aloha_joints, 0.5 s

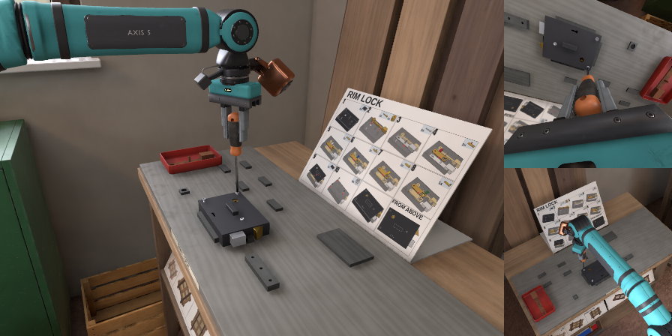R joints -3 9 82 0 88 -29, 748 37 207, 0 0 -100, -54 84 0, 33. Camera 464 -708 478, 37 84 -41, 92 -40 0
[-0.054, 0.153, 1.439, -0.001, 1.543, -0.512, 0.30]

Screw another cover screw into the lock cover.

[-0.057, 0.159, 1.439, 0.002, 1.544, 0.356, 0.21]
